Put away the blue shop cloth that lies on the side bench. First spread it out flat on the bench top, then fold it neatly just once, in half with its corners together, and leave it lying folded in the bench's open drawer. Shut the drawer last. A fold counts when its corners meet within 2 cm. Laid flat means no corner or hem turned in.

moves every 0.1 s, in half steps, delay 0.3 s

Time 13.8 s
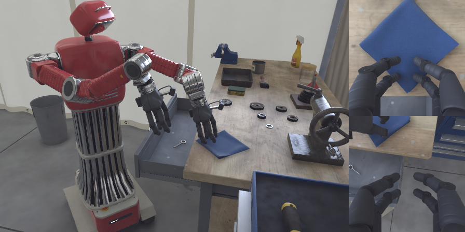C527 R493622464534594498494500400024t518480647i518520646m482520646r482480646e408601501 L538644485533594491474500403022t518519647i518481646m482481646r482520647e515606570

Lt500495500i500504500m500504500r500495500
Lt500495500i500505500m500505500r500494500
Lt500495500i500505500m500505500r500494500
Lt500495500i500505500m500505500r500494500
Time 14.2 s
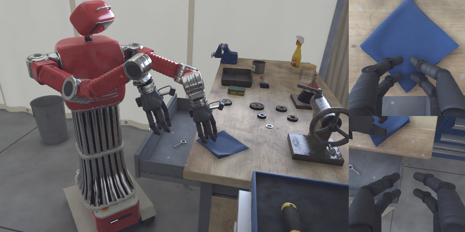C527 R493622464534594498494500400024t518480647i518520646m482520646r482480646e408601501 L538644485533594491474500403010t518512647i518486646m482485646r482514647e515606570

Lt500495500i500505500m500505500r500494499
Lt500495500i500505500m500505500r500493499
Lt500495500i500506500m500505500r500494500
Li500507499m500506500r500494500
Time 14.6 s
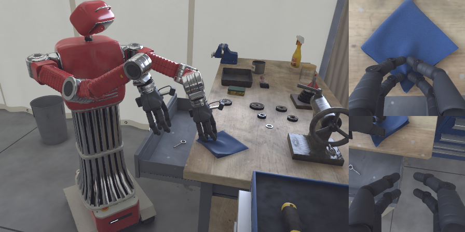C527 R493622464534594498494500400024t518480647i518520646m482520646r482480646e408601501 L538644485533594491474500403000t518506647i518491647m482489647r482509647e515606570

Li500509498m500507499
Lt500496498m500508499
Lt500491495i500512494m500510495r500490495
Lt500486493i500519491m500517492r500482491
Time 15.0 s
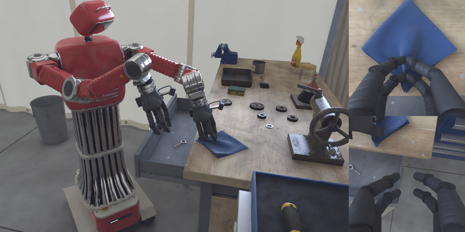C527 R493622464534594498494500400024t518480647i518520646m482520646r482480646e408601501 L538644485533594491474500403000t518504649i518492649m482492648r482504648e515606570

Lt500483491i500524487m500522488r500477487
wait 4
L502492501
L506480500
L509468499
L509462499
L509464499
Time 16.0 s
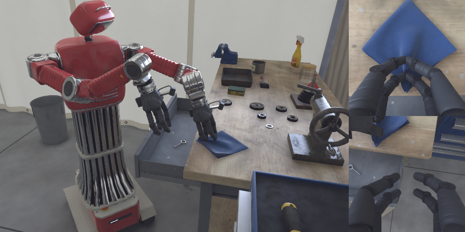C527 R493622464534594498494500400024t518480647i518520646m482520646r482480646e408601501 L538643485532594491474500403000t518503648i518493648m482493648r482504648e515606570

L507472498
L504482501t500501499i500503499m500503499r500500499
Li500503499
Li500503498
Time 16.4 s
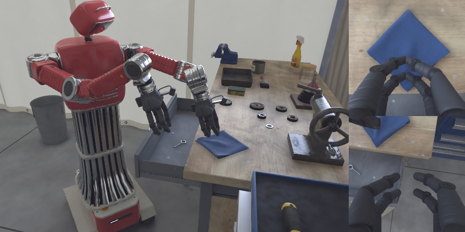C527 R493622464534594498494500400024t518480647i518520646m482520646r482480646e408601501 L541637484533594491474500403000t518503648i518493648m482493648r482504648e514602569

Lr500498498
Lt500497499i500504498m500504498r500497498
Li500505498r500496498
Lt500496499m500505498r500495498
Lt500497498
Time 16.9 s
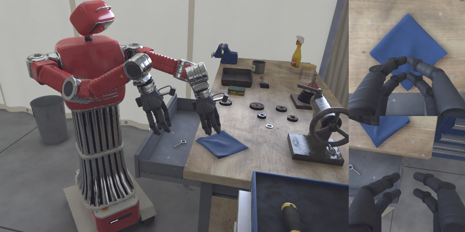C527 R493622464534594498494500400024t518480647i518520646m482520646r482480646e408601501 L541635484533594491474500403000t518506648i518493648m482493648r482507648e514601568

Lm500504498r500496498
Li500504498
Li500506497m500505497r500494497
Lt500496498i500507497m500506497r500493497
L500496500498502499500m500507497
Lm500506497
Lt500501499i500501498m500501498r500499498
Lt500510499i500491499m500491499r500509499
Lt500516500i500485500m500485500r500515500
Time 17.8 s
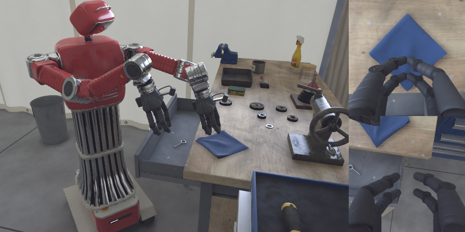C527 R493622464534594498494500400024t518480647i518520646m482520646r482480646e408601501 L541635484533594490473500404000t518506647i518493647m482494647r482506647e514601568

Li500485500m500485500r500514500
Li500491500
Lm500496500r500504500
Lt500499500i500499500m500499500r500501500
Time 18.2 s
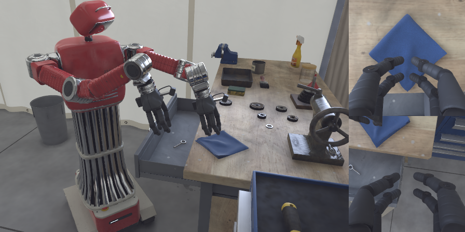C527 R493622464534594498494500400024t518480647i518520646m482520646r482480646e408601501 L541635484533594490473499404018t518518646i518484647m482484646r482516646e514601569

Lt500499499
Lt500500499
Lt500501500
Lt500500501
hold
L497500503
L494510504
L491522503503498499500
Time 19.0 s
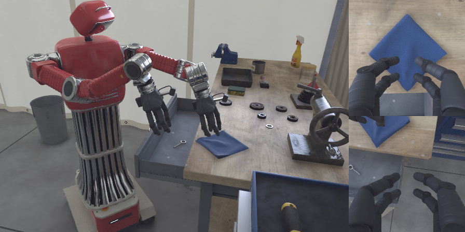C527 R493622464534594498494500400024t518480647i518520646m482520646r482480646e408601501 L541635484533594490473499404028t518522646i518478646m482478646r482521646e514601569

L489530503
L489528503
L494524504
L497518503
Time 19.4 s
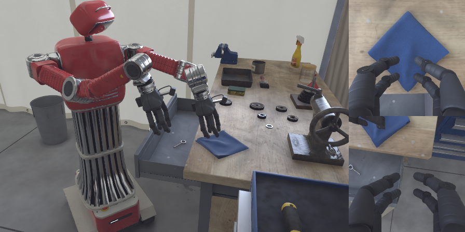C527 R493622464534594498494500400024t518480647i518520646m482520646r482480646e408601501 L540638484533594491474500404027t518521647i518478646m482478646r482521646e515603569

hold
L498500499
Lm500501501
hold
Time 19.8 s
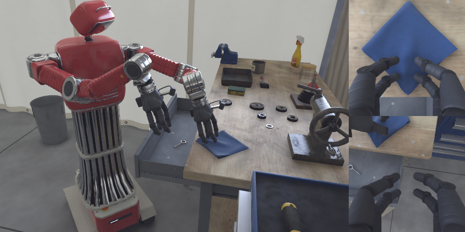C527 R493622464534594498494500400024t518480647i518520646m482520646r482480646e408601501 L539644485533594492474501403027t518521647i518478646m482478646r482521646e515606570

Lt500497499i500501500r500499500
Lt500494500i500504501m500504500r500496501
L499500502m500506500
Lt500495500i500505500r500495500
Lt500494500i500506500m500506500r500494500
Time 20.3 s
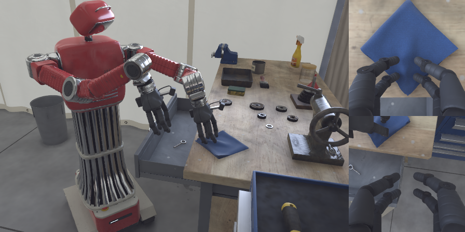C527 R493622464534594498494500400024t518480647i518520646m482520646r482480646e408601501 L539644484533594492474501403025t518520647i518479646m482478647r482521646e515606570

Lt500495500i500506500m500506500r500494500
Lt500495500i500506500m500506500r500494500
Lt500495500i500506500m500506500r500494500
Lt500495500i500506500m500506500r500494500
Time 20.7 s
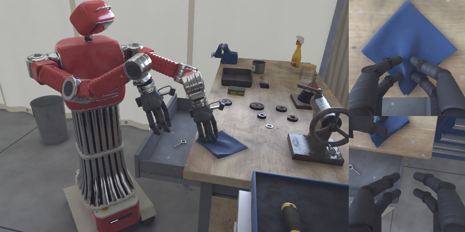C527 R493622464534594498494500400024t518480647i518520646m482520646r482480646e408601501 L539644485533594492474501403011t518512647i518485647m482484647r482515647e515606570

Lt500495500i500506500m500506500r500494500
Lt500495500i500507499m500507499r500493499
Lt500494499i500507499m500507499r500493499
Lt500495499i500508499m500507499r500492499
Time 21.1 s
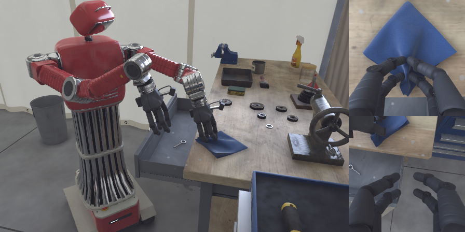C527 R493622464534594498494500400024t518480647i518520646m482520646r482480646e408601501 L539644485533594492474501403000t518506647i518491647m482490647r482510648e515606570

Lt500495498i500507497m500506497r500493497
Lt500489495i500516492m500515493r500485493
Lt500484492i500523488m500522489r500477488
Lt500482491i500525487m500525488r500476487
Lt500483491
L501500503
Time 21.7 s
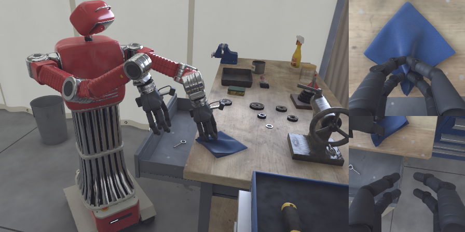C527 R493622464534594498494500400024t518480647i518520646m482520646r482480646e408601501 L539644484533594492474501403000t518504648i518493648m482491648r482507648e515606570

L504492501
L509480499
L511468497498500499500
L511462497i500525486
L511464499
L509470499
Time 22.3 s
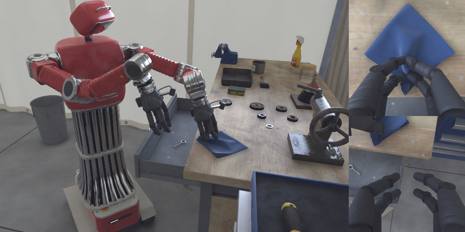C527 R493622464534594498494500400024t518480647i518520646m482520646r482480646e408601501 L540642484533594492474501404000t518503648i518493648m482492648r482508648e515605569

L506480500
hold
hold
hold
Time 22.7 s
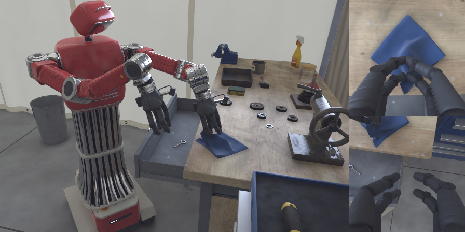C527 R493622464534594498494500400024t518480647i518520646m482520646r482480646e408601501 L542636484533594491474500404000t518503648i518493648m482492648r482508648e514601568

hold
hold
hold
hold
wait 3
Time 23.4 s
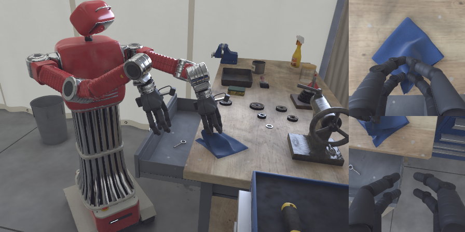C527 R493622464534594498494500400024t518480647i518520646m482520646r482480646e408601501 L543635484533594491474500404000t518503648i518493648m482492648r482508648e514600568

hold
hold
hold
hold
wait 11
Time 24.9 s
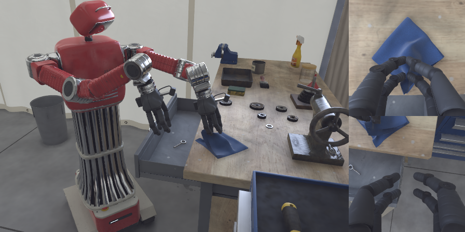C527 R493622464534594498494500400024t518480647i518520646m482520646r482480646e408601501 L543635484533594491474500403000t518503648i518493648m482492648r482508648e514600568

hold
hold
hold
hold
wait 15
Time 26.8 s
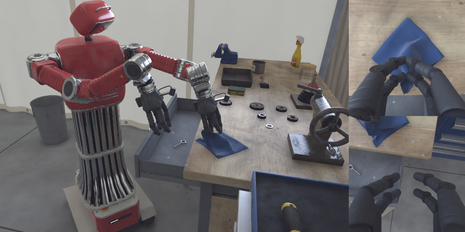C527 R493622464534594498494500400024t518480647i518520646m482520646r482480646e408601501 L543635484533594491474500403000t518503648i518493648m482492648r482508648e514600568

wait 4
L499496502
L511492499500502500500
L525488495
L541482490499504502500
L552482487498506499500
L557492487496506492500
L556506489496506486500
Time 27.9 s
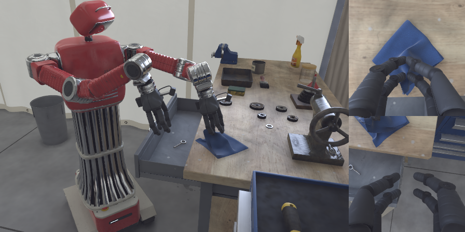C527 R493622464534594498494500400024t518480647i518520646m482520646r482480646e408601501 L545634483533594491473500404000t518503648i518493648m482492648r482508648e513599567

L552518489495504484500
L548524488493504483500
L538520491494504486500
L529512495497502491500
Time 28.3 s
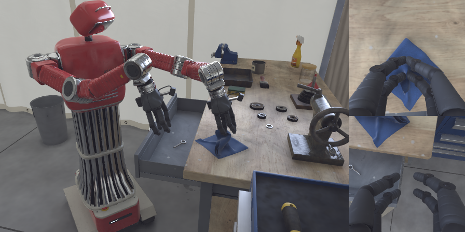C527 R493622464534594498494500400024t518480647i518520646m482520646r482480646e408601501 L557633480536592488469500405000t518503648i518493648m482492648r482508648e510595564

L515504499498500493500
hold
hold
hold
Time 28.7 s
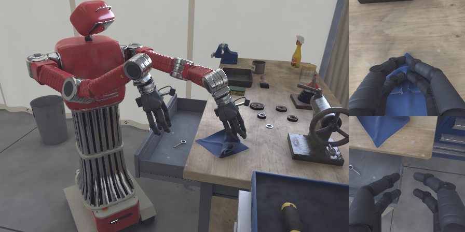C527 R493622464534594498494500400024t518480647i518520646m482520646r482480646e408601501 L566638478544588484467500406000t518503648i518493648m482492648r482508648e509597563

hold
hold
hold
hold
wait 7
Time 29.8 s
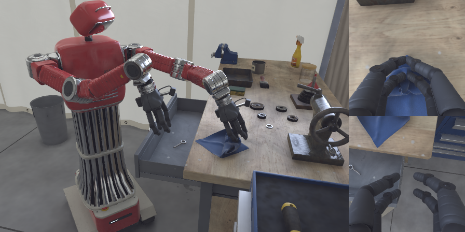C527 R493622464534594498494500400024t518480647i518520646m482520646r482480646e408601501 L566638478546587484467500406000t518503648i518493648m482492648r482508648e510597563

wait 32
Lt500485492i500523488m500522489r500478488
Lt500495495i500512493m500512493r500488493
Lt500507498i500498497m500499497r500502497
Lt500511500i500492499m500493499r500507499
Lm500492500r500508500
Lt500505501
Lt500502500i500497500m500498500r500502500
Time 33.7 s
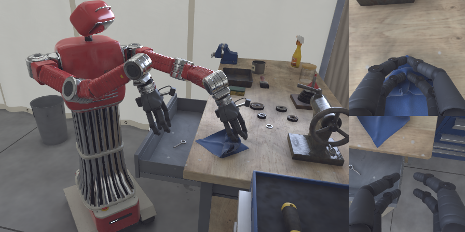C527 R493622464534594498494500400024t518480647i518520646m482520646r482480646e408601501 L566638478546587484467500406000t518508646i518493646m482491646r482509646e510597563

hold
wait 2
L497482501t500501500i500499500m500499500r500501500
L496468501t500505500i500495500m500496500r500504500
L489454503499500502500t500508500i500492500m500492500r500508500
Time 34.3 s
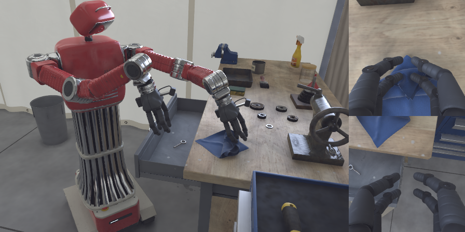C527 R493622464534594498494500400024t518480647i518520646m482520646r482480646e408601501 L566638478546587484467500406014t518515647i518485647m482485646r482515647e510597563

L475450507501500504500t500508500i500492500m500492500r500508500
L451462514505496512500
L429480519507494519500
L415498521507492519500
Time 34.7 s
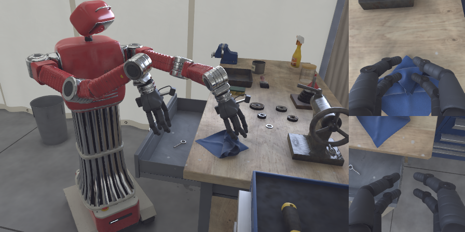C527 R493622464534594498494500400024t518480647i518520646m482520646r482480646e408601501 L566633478545588484467500406022t518520647i518481647m482481646r482519647e510595563

L417510522505492516500
L422520519e512538514
L431528518503496505500e510542514
L446528512
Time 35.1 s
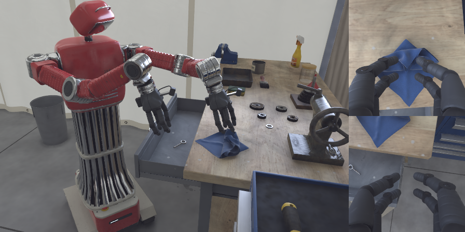C527 R493622464534594498494500400024t518480647i518520646m482520646r482480646e408601501 L552629481537592488470500404032t518525647i518476647m482476646r482524647e512594565

L464520507
L482508505
L492500504
hold
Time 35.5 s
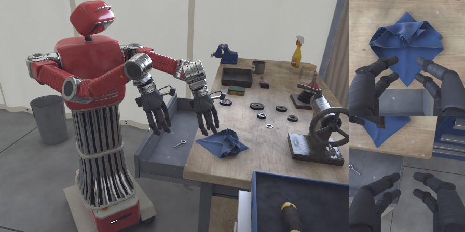C527 R493622464534594498494500400024t518480647i518520646m482520646r482480646e408601501 L538634484533594491473500404032t518525647i518476647m482476646r482524647e514601568

hold
L504512499498498499500
L509526499498496499500
L511532499
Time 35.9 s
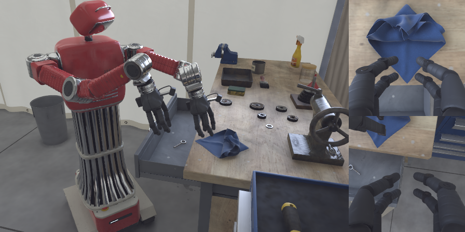C527 R493622464534594498494500400024t518480647i518520646m482520646r482480646e408601501 L535636485533594491473500404032t518525647i518476647m482476646r482524647e514603569

L507526498
L502522501
L499518502
L499510502
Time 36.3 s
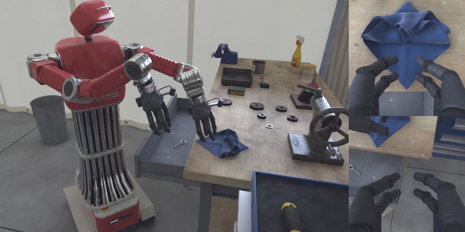C527 R493622464534594498494500400024t518480647i518520646m482520646r482480646e408601501 L537641484533594491475499403032t518525647i518476647m482476646r482524647e514605569

hold
hold
Lt500498500i500502500m500501500r500499500
Lt500494500i500505500m500504500r500495500
Li500505500
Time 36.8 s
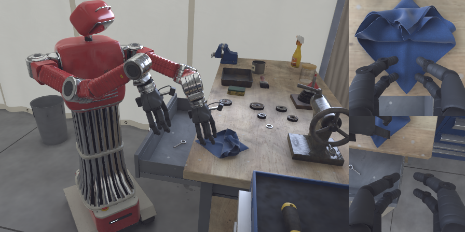C527 R493622464534594498494500400024t518480647i518520646m482520646r482480646e408601501 L537645484533594491475499403032t518525647i518476647m482476646r482524646e514607569

Lt500494500i500505500m500504500
Lt500494500i500505500m500504501r500496501
Lt500494500i500505500m500504501r500496501
Lt500494500i500505500m500504500r500495500
Lt500494500i500505500m500506500r500494500
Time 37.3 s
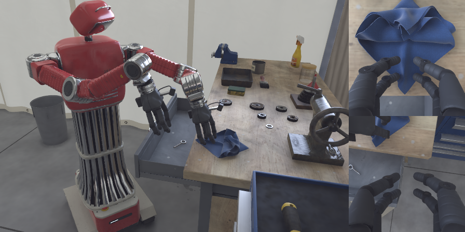C527 R493622464534594498494500400024t518480647i518520646m482520646r482480646e408601501 L537645484533594491475499403021t518518647i518481647m482479646r482520646e514607569

Lt500494500i500505500m500506500r500494500
Lt500494500i500506500m500505500r500494500
Lt500494500i500506500m500506500r500494500
Lt500494500i500506500m500506500r500494500
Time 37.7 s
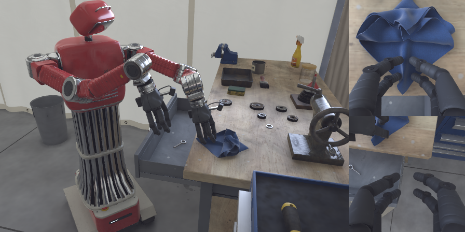C527 R493622464534594498494500400024t518480647i518520646m482520646r482480646e408601501 L537644484533594491475499403008t518511647i518487647m482483647r482516647e514607569

Li500506500m500505500r500494500
Lt500496499i500508499m500505500r500494500
Lm500506500r500494500
Li500508498r500493499
